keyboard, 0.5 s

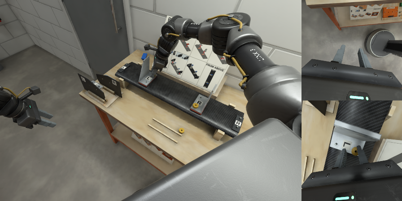R 11 555 635, -35 94 3, 8 -1 100, 32. L -424 531 308, 27 94 20, 60 0 -80, 40. Base. Head -26 52. Camera 679, 0 79 62, 100 0 0

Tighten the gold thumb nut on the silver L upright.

R> d2 s1 x1 L> w1 B 0 0 -0.1
